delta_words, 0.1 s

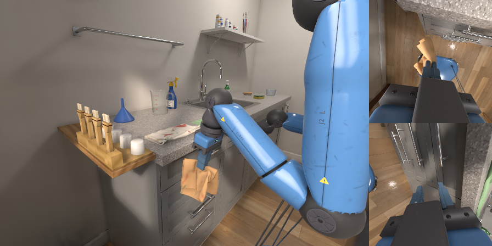R 265 361 760, -48 77 43, -57 -64 51, 40. L 63 307 505, -15 98 13, 67 0 75, 3. Base. Camera 1199, 0 31 95, 100 -1 0

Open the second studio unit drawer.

R right 0 L right 0 tipaway 0 close 3 B487514500
